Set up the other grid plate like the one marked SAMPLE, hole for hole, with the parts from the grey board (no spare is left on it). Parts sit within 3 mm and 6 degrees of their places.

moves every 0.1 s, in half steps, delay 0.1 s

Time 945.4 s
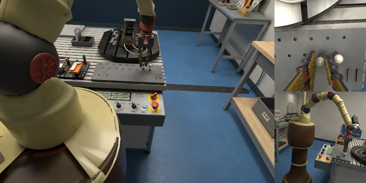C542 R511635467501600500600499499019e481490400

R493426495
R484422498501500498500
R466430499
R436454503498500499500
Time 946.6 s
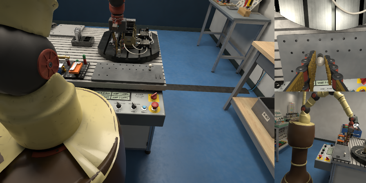C542 R470618471502600500600498499019e458475396

R390496510
R388496509
R388498509
R390496510
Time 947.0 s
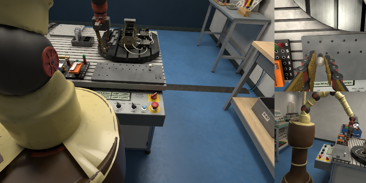C542 R447618473502600499600498499019e446475397

R391496511
R394496510
R394496510
R397496509
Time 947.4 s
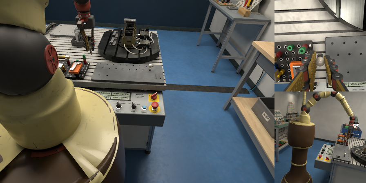C542 R425618476502600500600498499019e434477399

R404498507
R419500507
R438504504
R460514503
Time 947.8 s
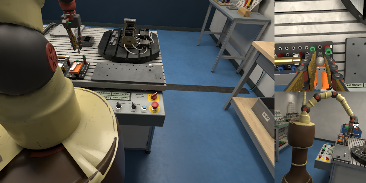C542 R407618478502600499600498499019e424480399

R478520502
R491526501
R498524499
R502522496
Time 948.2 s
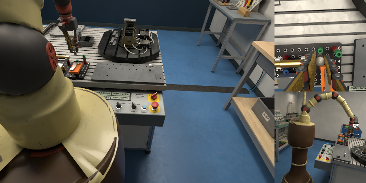C542 R402623478502600499600498499019e420483401

R502518496
R502514496
R503510499
R503508499
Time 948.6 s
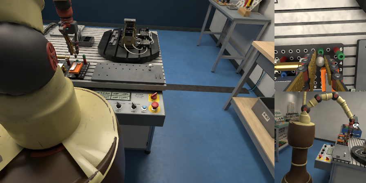C542 R402627478502600500600498499019e420486403

R503506499
R503504499
hold
hold
